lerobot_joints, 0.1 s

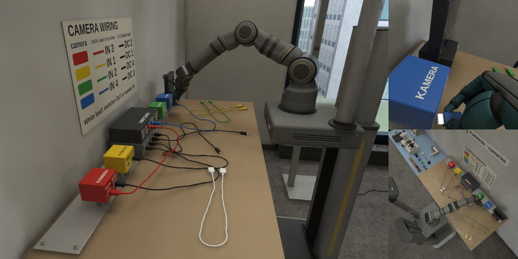R joints 22 56 17 76 107 -47 -30, 620 -196 69, 48 -1 -88, -20 -98 -10, 0, tips 3 32 103, 14 48 105, 6 38 52. Torso joints 593. Base. Camera 331 1072 495, 13 -90 -41, -99 -14 1
{"j1.pos": 21.6, "j2.pos": 56.3, "j3.pos": 17.0, "j4.pos": 76.3, "j5.pos": 106.6, "j6.pos": -46.6, "j7.pos": -29.7, "grip.pos": 0, "thumb_x.pos": 2.5, "thumb_y.pos": 32.2, "thumb_z.pos": 102.9, "index_x.pos": 14.0, "index_y.pos": 48.0, "index_z.pos": 104.9, "middle_x.pos": 5.5, "middle_y.pos": 37.6, "middle_z.pos": 52.1, "t1.pos": 592.9, "forward.pos": 0.0, "left.pos": 0.0, "turn_left.pos": 0.0}

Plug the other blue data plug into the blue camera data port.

{"j1.pos": 21.6, "j2.pos": 56.4, "j3.pos": 17.0, "j4.pos": 76.0, "j5.pos": 106.6, "j6.pos": -46.6, "j7.pos": -29.7, "grip.pos": 1, "thumb_x.pos": 12.6, "thumb_y.pos": 53.3, "thumb_z.pos": 94.9, "index_x.pos": 16.9, "index_y.pos": 28.9, "index_z.pos": 95.9, "middle_x.pos": 5.5, "middle_y.pos": 37.7, "middle_z.pos": 52.1, "t1.pos": 592.9, "forward.pos": 0.0, "left.pos": 0.0, "turn_left.pos": 0.0}
